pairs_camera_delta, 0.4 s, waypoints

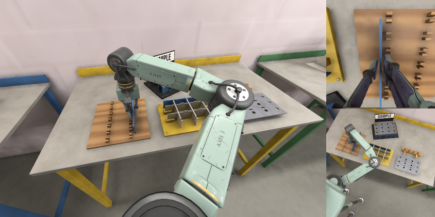R -139 17 601, 0 73 69, -98 13 -14, 15. Base. Camera 1320, 0 -73 -68

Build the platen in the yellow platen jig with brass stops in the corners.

position x=+0 y=+0 z=+0 grip=-15
